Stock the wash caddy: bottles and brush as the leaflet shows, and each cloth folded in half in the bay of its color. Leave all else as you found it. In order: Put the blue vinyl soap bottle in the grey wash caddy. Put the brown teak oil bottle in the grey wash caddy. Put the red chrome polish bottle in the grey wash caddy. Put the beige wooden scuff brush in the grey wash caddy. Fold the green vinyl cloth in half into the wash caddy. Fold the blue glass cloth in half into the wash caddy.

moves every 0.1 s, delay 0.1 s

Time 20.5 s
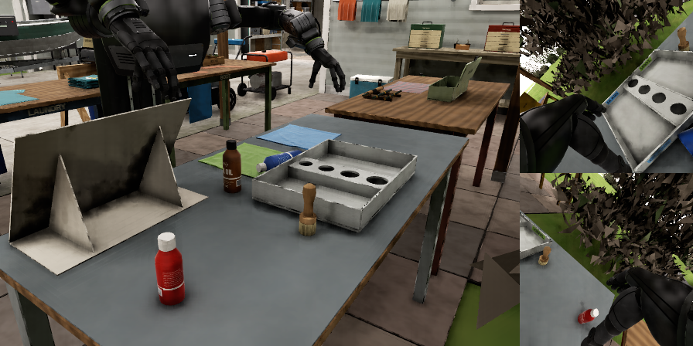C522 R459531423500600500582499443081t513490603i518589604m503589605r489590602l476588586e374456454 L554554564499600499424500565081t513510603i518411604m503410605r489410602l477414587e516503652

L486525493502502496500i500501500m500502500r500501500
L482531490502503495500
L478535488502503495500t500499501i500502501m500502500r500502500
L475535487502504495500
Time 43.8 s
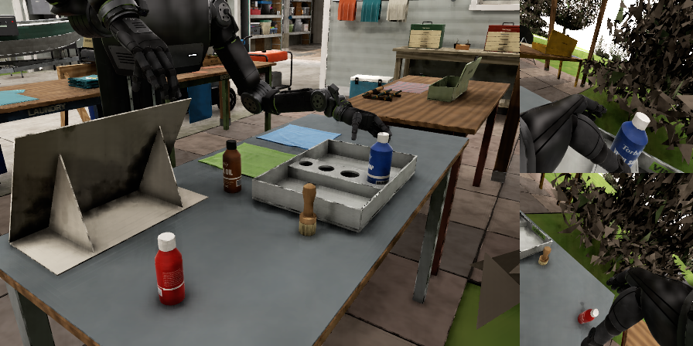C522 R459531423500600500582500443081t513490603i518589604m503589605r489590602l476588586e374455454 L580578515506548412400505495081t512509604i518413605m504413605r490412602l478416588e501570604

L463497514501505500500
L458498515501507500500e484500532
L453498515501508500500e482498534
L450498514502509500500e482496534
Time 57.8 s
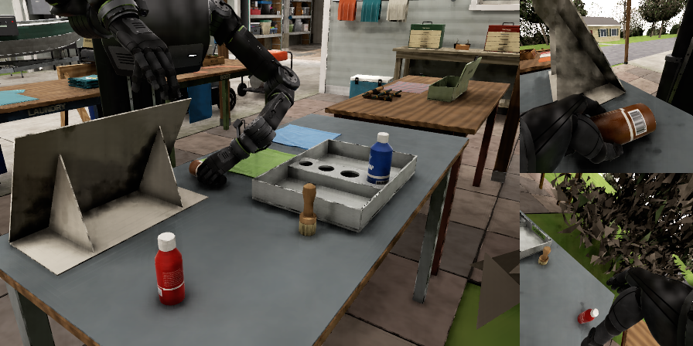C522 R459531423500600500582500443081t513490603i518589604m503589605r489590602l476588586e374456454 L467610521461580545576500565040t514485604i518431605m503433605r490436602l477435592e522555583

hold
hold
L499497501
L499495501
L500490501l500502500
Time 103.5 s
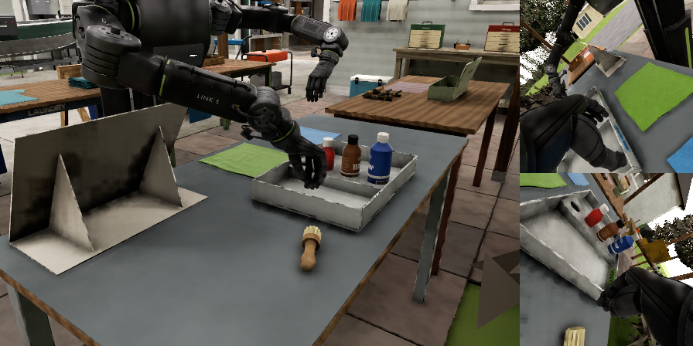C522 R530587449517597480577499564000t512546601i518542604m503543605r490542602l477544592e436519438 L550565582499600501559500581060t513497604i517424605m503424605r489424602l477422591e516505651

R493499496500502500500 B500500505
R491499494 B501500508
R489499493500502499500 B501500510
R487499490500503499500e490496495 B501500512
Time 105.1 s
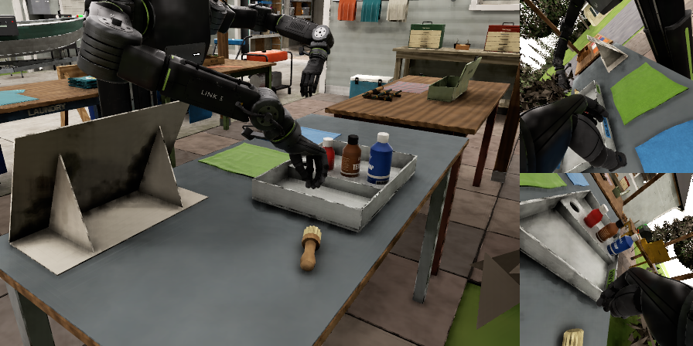C522 R531586449518596480577499564000t512546601i518541604m503543605r490542602l477544592e439515431 L545565604499600500543500590060t513497604i517424605m503424605r489424602l477422591e498505667

R471500478500507501500 B501499526
R472499479500506500500 B502500526
R473500479500506500500 B502500525
R474500479500506500500 B501500524
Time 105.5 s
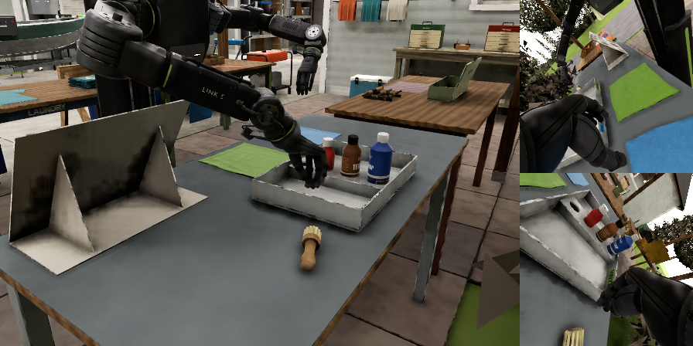C522 R531586449518596481577499564000t512546601i518541605m503543605r490542602l477544592e440513429 L542564612499600500537500593060t513497604i517424605m503424605r489424602l477422591e492505671

R475499480500506501500 B501500523
R474499480500506501500t507529478 B501500522
R476499482500505500500 B501500521
R478500483500505500500t507528479 B501500519
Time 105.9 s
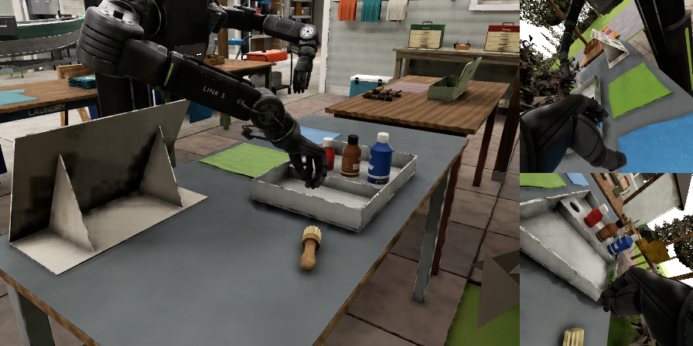C522 R530586449518596480577499564000t512547601i518542605m503542605r490542602l477544592e440512428 L538565620499600500530500595060t513497604i517424605m503424605r489424602l477422591e483505676

R480500485500505500500t506526480i498481489 B502500517
R482500486500504500500 B501499516
R484500487500504500500 B501499515
R485499488500503500500t507527480i498481489 B501500513
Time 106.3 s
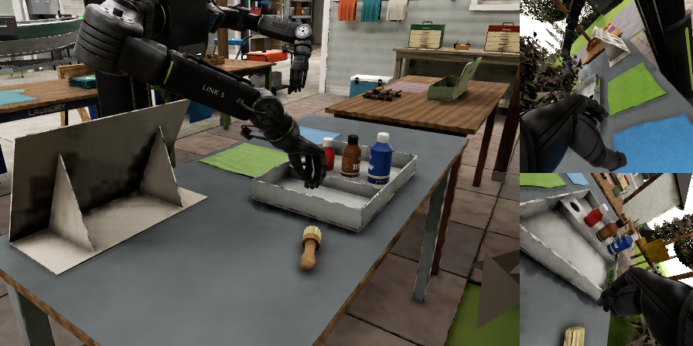C522 R530587449518596480577499564000t511547601i518542604m503542605r490542602l477544592e441511427 L536565626499600500525500597060t513497604i517424605m503424605r489424602l477422591e478505678

R487499490500503500500t507527479 B501500510
R490499493 B500500508
R493500495 B500500506
R495500496500501500500t507527479
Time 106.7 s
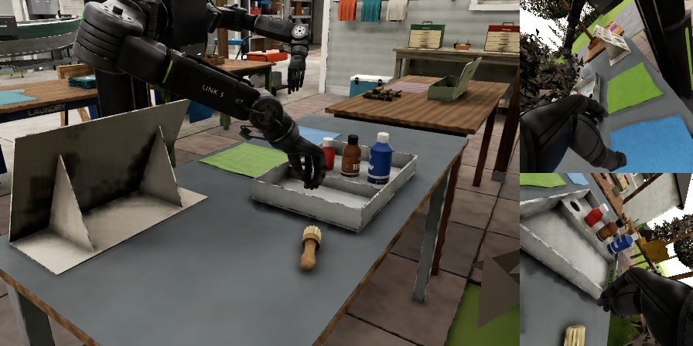C522 R530586448518596480577499563000t512547600i518542604m503542605r490542602l477544592e440511427 L534565629499600500522500597060t513497604i517424605m503424605r489424602l477422591e475505679

R497500498
hold
hold
hold
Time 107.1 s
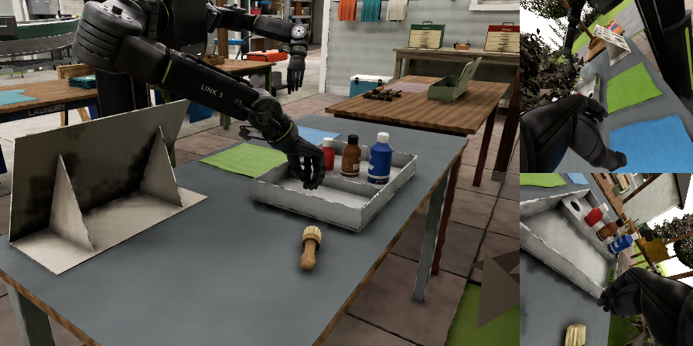C522 R529587448518596480578499563000t512547600i518542604m503542605r490542602l477544592e440511427 L534565629499600500522500598060t513497604i517424605m503424605r489424602l477422591e475505679

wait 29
R499500499501501500500t506525481i498482490m501490494
R499500498502502500500t505521485i498484492m501491495
R499499495504504500500t504513492i498489495m500494497r500502500l500501500
R499499493505506500500t502499500i499497499m500499499l500502500
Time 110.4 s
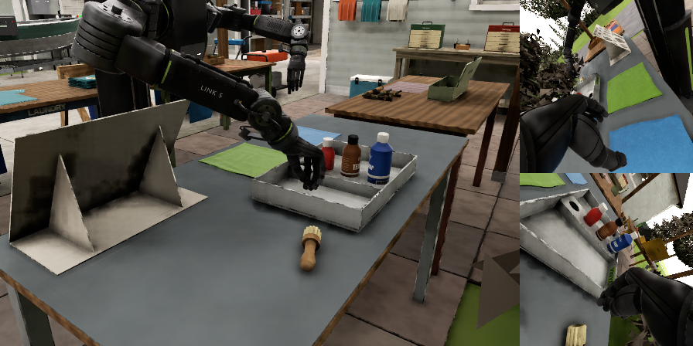C522 R529587447517597481578498562000t512547601i518542605m503542605r490542602l477544592e440511427 L534565629499600500522500598060t513497604i517424605m503424605r489424602l477422591e475505679

R500499491507509500500t502482503i501508500m500508500r500508500l500506500
R500499490509510500500t502487504i501503501m500502500r500503500l500503500
R500499488510511500500t501483504i500508501m500507501r500506500l500505500
R499499488510511500500t501487504i500504501m500505501r500503500
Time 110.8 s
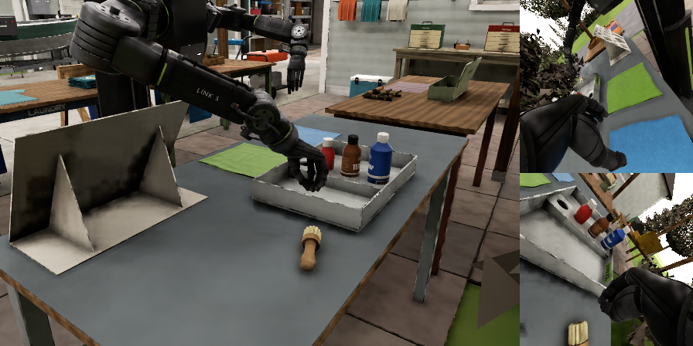C522 R530587444515598489585493553000t512534604i517548606m502547605r490548602l477549592e439511427 L534565629499600500522500598060t513497604i517424605m503424605r489424602l477422591e475505679

R499500487509511500500t501489501i500508500m501509500r500508500l499508500
R498500487509511500500t501498500i500501500m501502500r500501500l500502500
R498500487510511500500t500494500i500505500m501505500r500505500l500506500
R498500487510511500500t500498500i500501500m500501500r500501500l501502500
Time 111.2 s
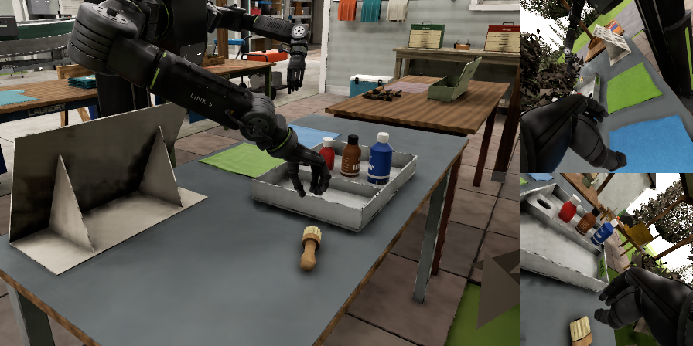C522 R529587441514599497590489542013t513527604i517552606m503553605r490553602l476554592e438511427 L534565629499600500522500598060t513497604i517424605m503424605r489424602l477422591e475505679

R499501487510511500500t500493500i500507500m500507500r500507500l500507500
R500501487509511500500t500498500i500502500m500501500r500501500l500501500
R500501487509511500500t500494500i500506500m500506500r500506500l500506500
R499501487510511500500t500498500i500501500m500501500r500501500l500502500
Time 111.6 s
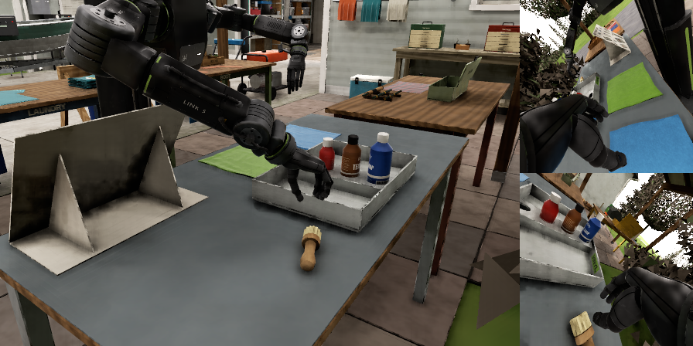C522 R529587437514599506595485529023t513521605i518557606m503557605r490558602l477559592e437512427 L534565629499600500522500598060t513497604i517424605m503424605r489424602l477422591e475505679

R499501487510511500500t500495500i500505500m500505500r500505500l500505500
R498502487510511501500t500499500i500501500m500501500r500501500l500501500
R499501487509511500500t500496500i500504500m500504500r500504500l500504500
R499502487509512500500t500498500i500501500m500501500r500501500l500501500
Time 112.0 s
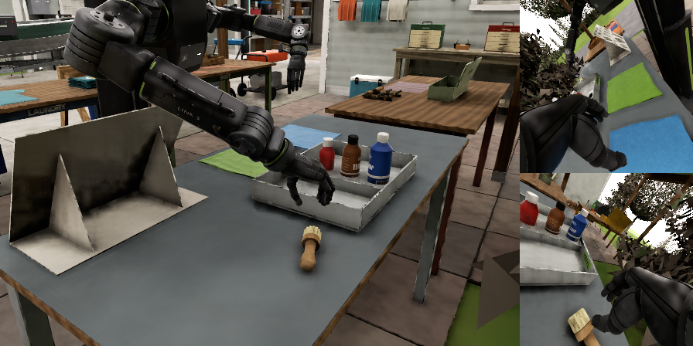C522 R529588433514598516597483515031t512518605i518561606m503561605r489562602l476563592e436513427 L534565629499600500522500598060t513497604i517424605m503424605r489424602l477422591e475505679

R499502487510512500500t500496500i500504500m500504500r500504500l500504500
R499503487510511500500t500498500i500501500m500501500r500501500l500501500
R499504487510511500500t500497500i500503499m500503500r500503500l500503500
R499506487509511500500
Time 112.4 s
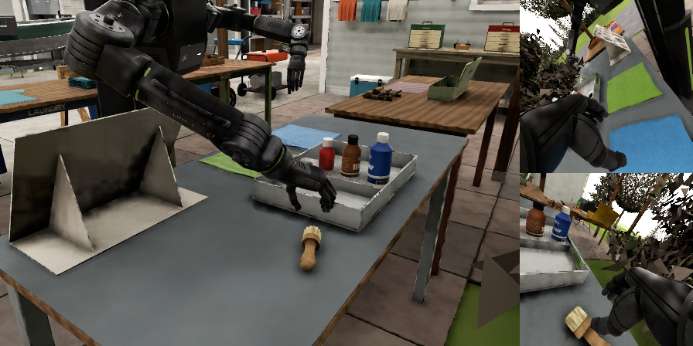C522 R530588429517595525598483500037t512514605i518564606m503564605r489565602l476567592e436514427 L534565629499600500522500598060t513497604i517424605m503424605r489424602l477422591e475505679

R498511487509511500500t500498500i500503500m500503500r500503500l501502500
R498516488509511501500t500498500l501502499
R498517489508510500500
R498516491507508500500l500501500
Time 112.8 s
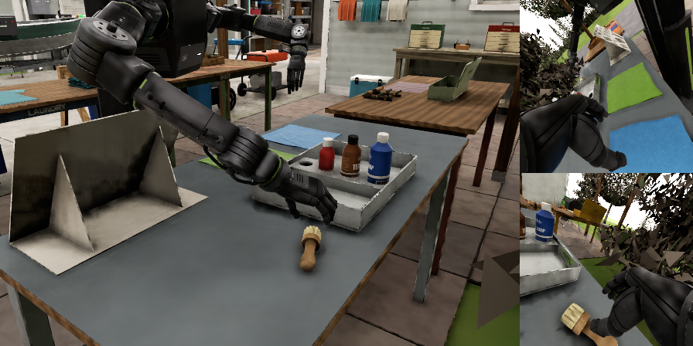C522 R530592425519593532598484486043t512512605i518567606m503567605r489568602l477569592e437517428 L534565629499600500522500598060t513497604i517424605m503424605r489424602l477422591e475505679

R498512494505506500500
R498508496503504500500e502511502
R499504498
R499502499501501500500
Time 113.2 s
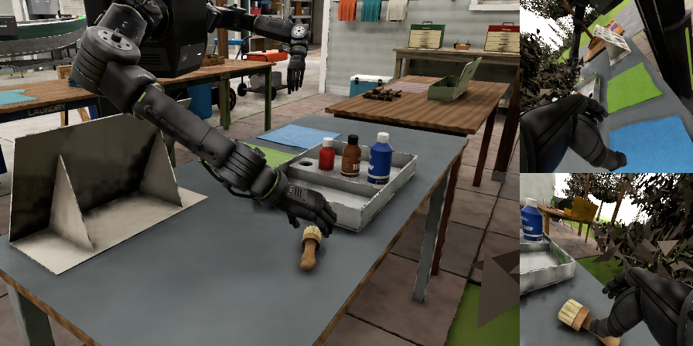C522 R529596423522591536597485479044t512511605i518567606m503568605r489568602l477570592e438521428 L534565629499600500522500598060t513497604i517424605m503424605r489424602l477422591e475505679

hold
hold
hold
R499501501
R499503501
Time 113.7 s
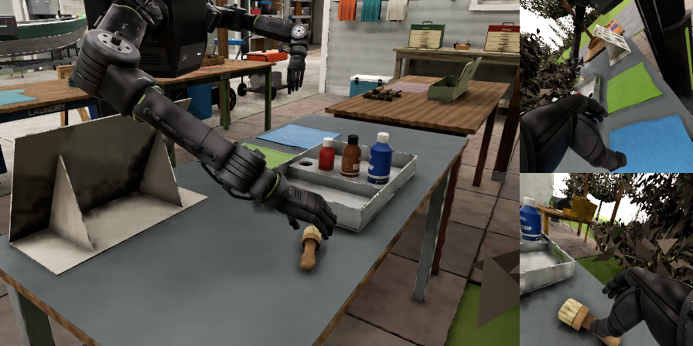C522 R529597423522590537597486478044t512511605i518567606m503568605r489568602l477570592e438522429 L534565629499600500522500598060t513497604i517424605m503424605r489424602l477422591e475505679

R499507501
R499511501
R499514501e501515505
R499517502e501518506
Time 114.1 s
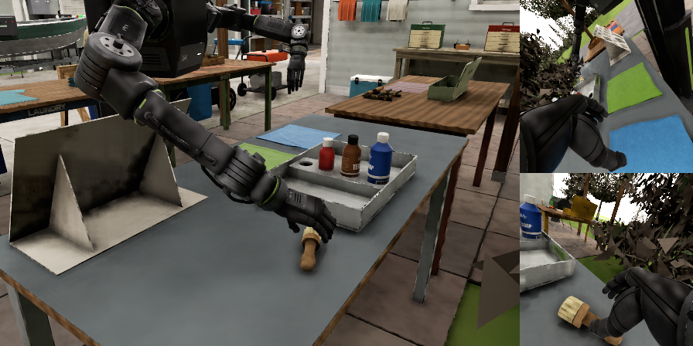C522 R529600423522590537597486479044t512511605i518567606m503568605r489568602l477570592e438524429 L534565629499600500522500598060t513497604i517424605m503424605r489424602l477422591e475505679

R499517501e501520507
R499518500e501520508
R499518500e503520508
R499519500499500500500e503521509
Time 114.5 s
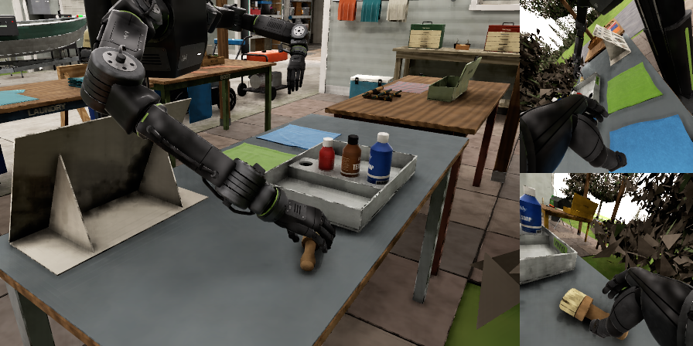C522 R529605423522590537597486479044t512511605i518567606m503568605r489568602l477570592e439529431 L534565629499600500522500598060t513497604i517424605m503424605r489424602l477422591e475505679

R499516499
R498514499
R498510499
R499506500
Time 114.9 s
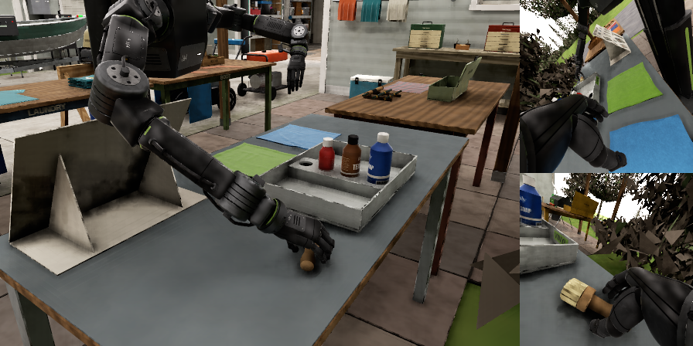C522 R529611423522591537597486479044t512511605i518567606m503568605r489568602l477570592e440536434 L534565629499600500522500598060t513497604i517424605m503424605r489424602l477422591e475505679

hold
hold
R499500500
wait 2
Rt500503500i500497500m500497500r500497500l500498500
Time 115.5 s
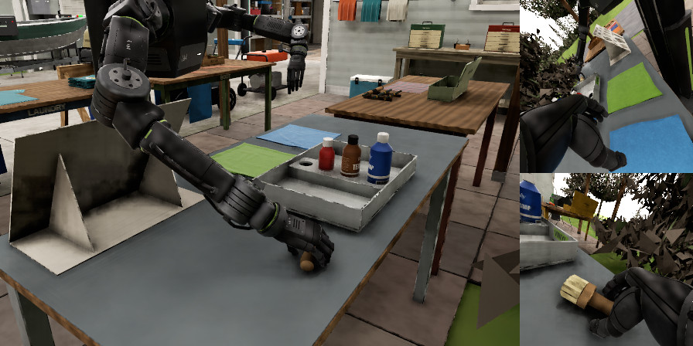C522 R529612423522591536597485479043t512511605i518567606m503567605r489568602l477570592e440537434 L534565629499600500522500598060t513497604i517424605m503424605r489424602l477422591e475505679

Ri500498500m500499500r500495500l500494500
Rt501508499i500496499m500498499
Rt500503500i500496500m500496500l500498500
Rt500504500i500497500m500498500l500499500
Rt500499500
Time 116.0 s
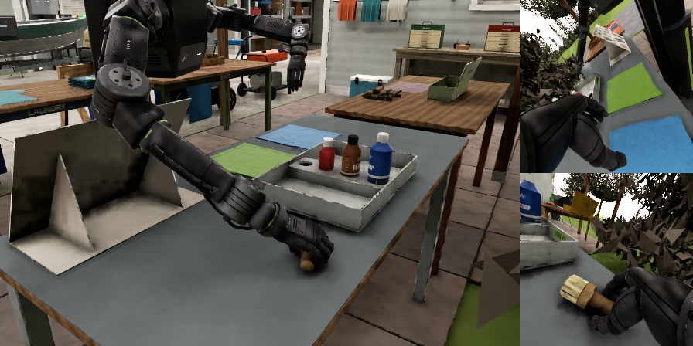C522 R529612423522591536597485479034t513517604i518563605m503564605r489563602l477565592e440537434 L534565629499600500522500598060t513497604i517424605m503424605r489424602l477422591e475505679

Rt500503500i500498500m500499500r500496500l500496500
Rt501507499i500496500m500497500r500494500l500494500
Rt500504500i500495500m500495500r500496500l500497500
Rm500495500r500498500l500498500
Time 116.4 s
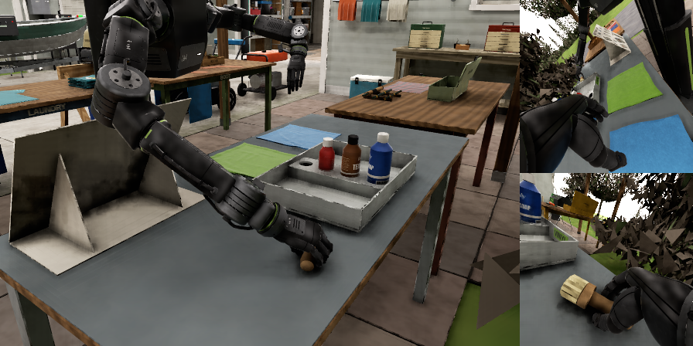C522 R529612423522591536597485479025t513522604i518558605m503561605r489558602l477560592e440537434 L534565629499600500522500598060t513497604i517424605m503424605r489424602l477422591e475505679

Rm500499500
Rt500508499i500496499m500499500
Rt501514497i500493498m500498499
Rt501514496i500492498m500497499r500495500l500495500
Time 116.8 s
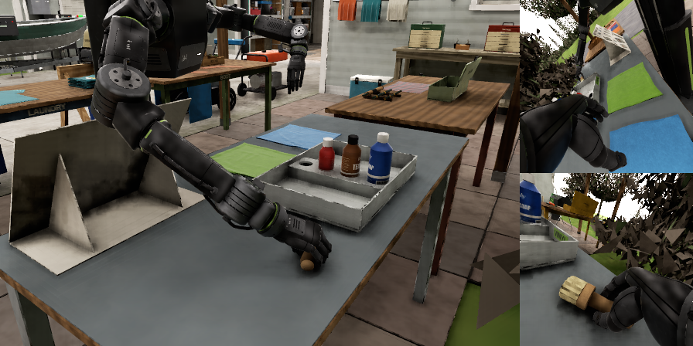C522 R529612423522591536597485479021t513524604i518556605m503558605r489558602l477559592e440537434 L534565629499600500522500598060t513497604i517424605m503424605r489424602l477422591e475505679

Rt501510497m500497499r500494500l500494500
Rt500507498i500494499m500498500l500498500
Rt500505499i500495499l501498500
Rt499503499i500497499m500501500r500499500
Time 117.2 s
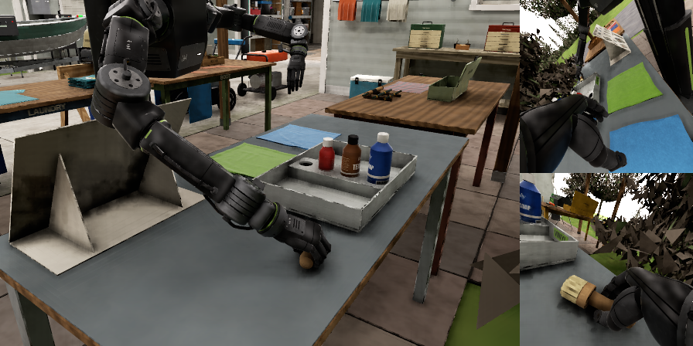C522 R529612423522591536597485479019t513525604i518556605m503556605r489553602l477556592e440537434 L534565629499600500522500598060t513497604i517424605m503424605r489424602l477422591e475505679

Rt499502499m500501500
Rt499501500i499498500
Rr500499500
Rt500506499i500496499
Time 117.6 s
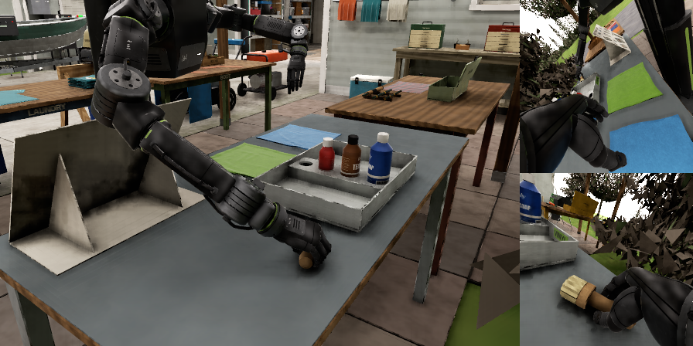C522 R529612423522591536597485479021t513523604i518556605m503557605r489552602l477555592e440537434 L534565629499600500522500598060t513497604i517424605m503424605r489424602l477422591e475505679

Rt501512497i500493498m500498500r500498499
Rt501515496i500492498
Rt501513496m500498499l500498499
Rt501513496i500490497m500497499
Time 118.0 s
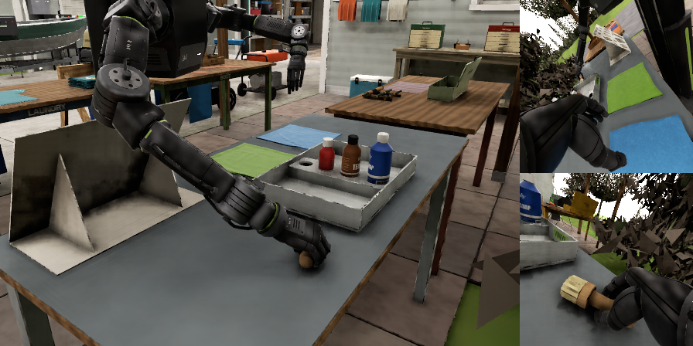C522 R529612423522591536597485479017t513526604i518556605m503555605r489551602l477555592e440537434 L534565629499600500522500598060t513497604i517424605m503424605r489424602l477422591e475505679

hold
hold
Rm500499500
hold
hold
R500499501
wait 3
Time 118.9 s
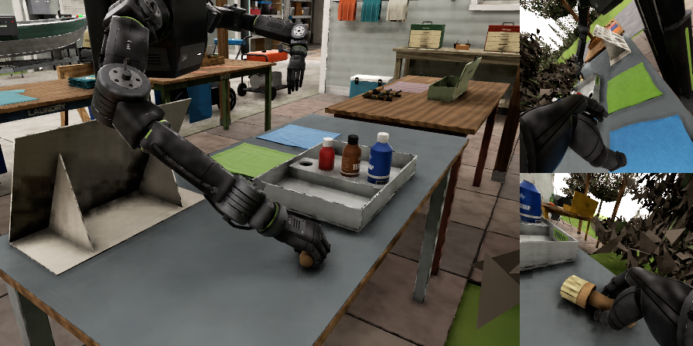C522 R529612423522591536597486479016t513526604i518555605m503554604r489551602l477553591e440537434 L534565629499600500522500598060t513497604i517424605m503424605r489424602l477422591e475505679

R499499501
R499497501
R498493502
R498489502
R498485502
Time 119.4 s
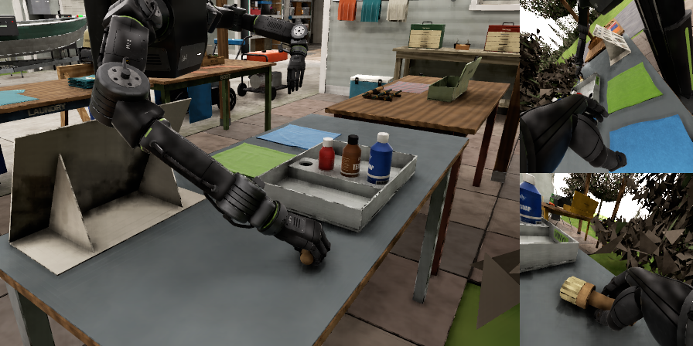C522 R529611423522591536597485479016t513526604i518555605m503554604r489551602l477553591e440536434 L534565629499600500522500598060t513497604i517424605m503424605r489424602l477422591e475505679

R498483500
R499483499
R499485499
R500489499
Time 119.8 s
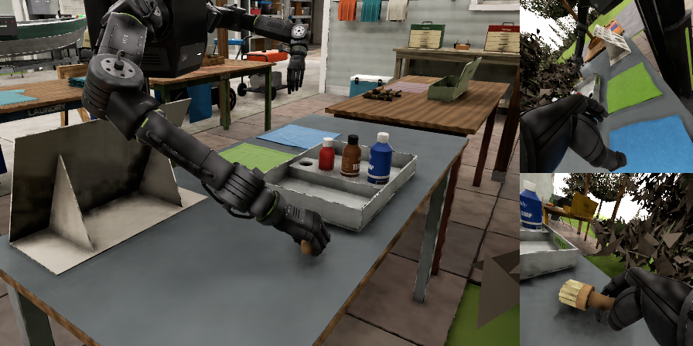C522 R529605423522591536597485479016t512526604i518555605m503554604r489550601l477553591e437531432 L534565629499600500522500598060t513497604i517424605m503424605r489424602l477422591e475505679

R499492499
hold
hold
hold
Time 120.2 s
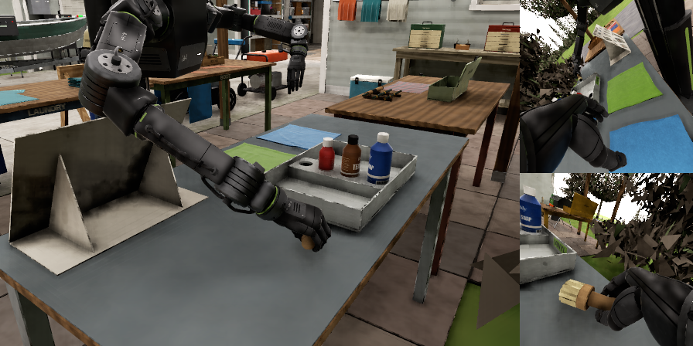C522 R529603423522591536597486479016t512526604i518555605m503554604r489550601l477553591e437530431 L534565629499600500522500598060t513497604i517424605m503424605r489424602l477422591e475505679

hold
R499496501
R499492501499499499500
R500483501497497498500t503512496i498489497
R500474500495495496500
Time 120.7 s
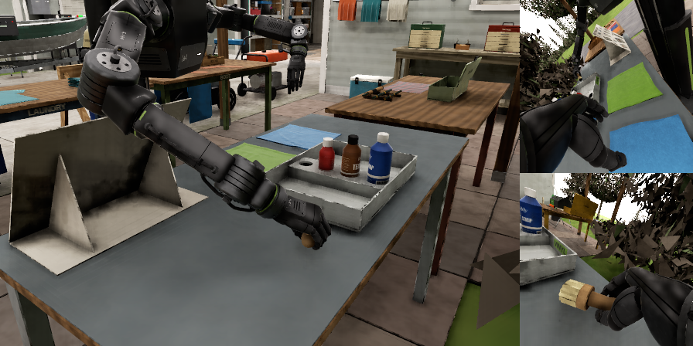C522 R529602423522591536597485479016t512526604i518555605m503554604r489550601l477553591e437530431 L534565629499600500522500598060t513497604i517424605m503424605r489424602l477422591e475505679

R500466501493494495500
R499463501491493495500
R499465502491492495500t503509498i500490497
R498469502491492495500t500503500i501498500
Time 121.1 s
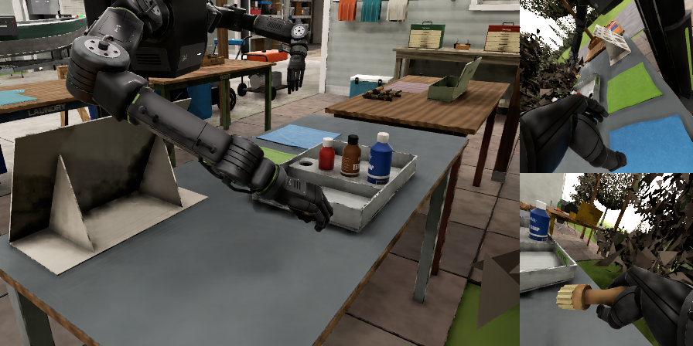C522 R529592423524592530597479487003t514535601i517547603m503553604r489550601l477553591e433524429 L534565629499600500522500598060t513497604i517424605m503424605r489424602l477422591e475505679

R498475503491491495500t499502500i501500501m500499500
R498478505491491495500t498495503i501502502m500497501r500496501l500496500
R499480508491491494500t499496503i500500502
R499482511491492494500t499498502i500498501m500496501r500495500l500496500
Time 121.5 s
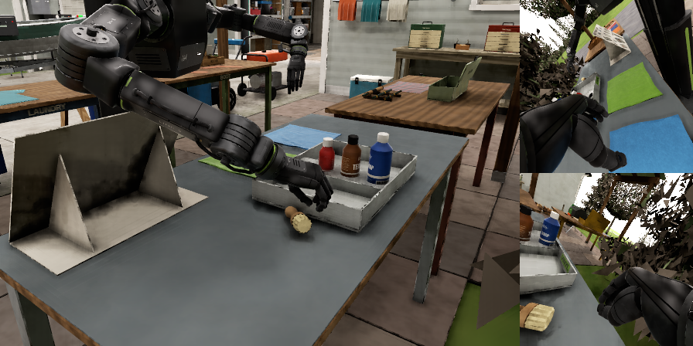C522 R529583424528594522596472501005t513532604i518548605m503551605r489548602l477550591e429518428 L534565629499600500522500598060t513497604i517424605m503424605r489424602l477422591e475505679

R500482515491492494500t500503501i500495500m500495500r500494500l500496500
R501483518490492495500t500504500i500494500m500495500r500496500l500496500
R502483521490492495500t500504500m500495500l500496500
R502484524490491495500
